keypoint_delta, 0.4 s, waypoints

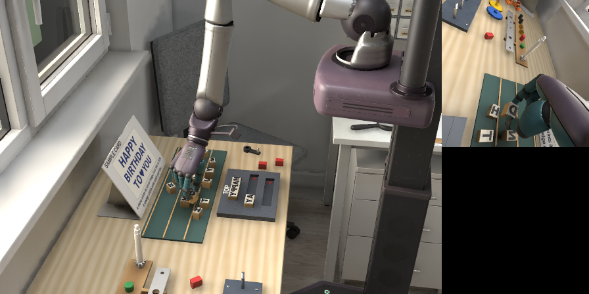R -80 910 1280, 0 100 0, -51 0 -86, 11, tips 16 29 124, 16 65 125, 6 45 63, -10 43 56, -22 42 51. Base. Camera 986, 0 51 86, 100 0 0

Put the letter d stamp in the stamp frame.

R559502530502500483498500517t501513497i502488496m500500500r500500500l500500500 B500500500
